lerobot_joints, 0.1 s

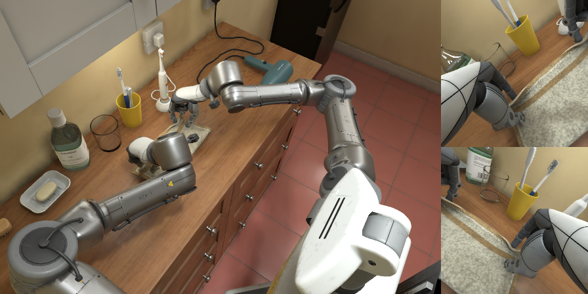R joints 37 74 -30 124 65 -61 44, 618 -303 34, 3 20 -98, 96 27 9, 13, tips 15 30 134, 17 72 135, 7 47 80, -11 43 71. L joints 98 27 -90 113 52 -83 109, 597 -114 33, 8 0 -100, -99 8 -8, 14, tips 15 -30 134, 17 -72 135, 7 -47 80, -11 -43 72. Torso joints 581. Camera 155 263 877, 29 -53 -80, -83 -55 6
{"right_j1.pos": 36.7, "right_j2.pos": 74.2, "right_j3.pos": -30.5, "right_j4.pos": 124.1, "right_j5.pos": 65.2, "right_j6.pos": -60.7, "right_j7.pos": 43.6, "right_grip.pos": 13, "right_thumb_x.pos": 15.1, "right_thumb_y.pos": 29.8, "right_thumb_z.pos": 134.0, "right_index_x.pos": 16.7, "right_index_y.pos": 71.9, "right_index_z.pos": 135.3, "right_middle_x.pos": 7.0, "right_middle_y.pos": 46.6, "right_middle_z.pos": 80.1, "right_ring_x.pos": -10.7, "right_ring_y.pos": 43.3, "right_ring_z.pos": 71.2, "left_j1.pos": 97.7, "left_j2.pos": 26.9, "left_j3.pos": -90.0, "left_j4.pos": 113.0, "left_j5.pos": 52.0, "left_j6.pos": -82.8, "left_j7.pos": 109.1, "left_grip.pos": 13, "left_thumb_x.pos": 15.1, "left_thumb_y.pos": -29.6, "left_thumb_z.pos": 134.2, "left_index_x.pos": 16.6, "left_index_y.pos": -71.6, "left_index_z.pos": 135.2, "left_middle_x.pos": 7.0, "left_middle_y.pos": -47.3, "left_middle_z.pos": 79.7, "left_ring_x.pos": -11.1, "left_ring_y.pos": -43.2, "left_ring_z.pos": 71.6, "t1.pos": 581.4}

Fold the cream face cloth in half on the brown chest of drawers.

{"right_j1.pos": 36.4, "right_j2.pos": 72.2, "right_j3.pos": -32.1, "right_j4.pos": 125.4, "right_j5.pos": 54.4, "right_j6.pos": -60.8, "right_j7.pos": 45.3, "right_grip.pos": 13, "right_thumb_x.pos": 15.3, "right_thumb_y.pos": 29.9, "right_thumb_z.pos": 134.0, "right_index_x.pos": 16.5, "right_index_y.pos": 71.5, "right_index_z.pos": 135.2, "right_middle_x.pos": 7.0, "right_middle_y.pos": 46.9, "right_middle_z.pos": 79.9, "right_ring_x.pos": -10.7, "right_ring_y.pos": 43.5, "right_ring_z.pos": 71.1, "left_j1.pos": 97.6, "left_j2.pos": 26.6, "left_j3.pos": -92.2, "left_j4.pos": 112.7, "left_j5.pos": 46.8, "left_j6.pos": -83.3, "left_j7.pos": 110.4, "left_grip.pos": 13, "left_thumb_x.pos": 15.1, "left_thumb_y.pos": -29.5, "left_thumb_z.pos": 134.3, "left_index_x.pos": 16.1, "left_index_y.pos": -71.7, "left_index_z.pos": 135.2, "left_middle_x.pos": 6.9, "left_middle_y.pos": -47.0, "left_middle_z.pos": 79.2, "left_ring_x.pos": -11.2, "left_ring_y.pos": -43.4, "left_ring_z.pos": 71.1, "t1.pos": 581.6}
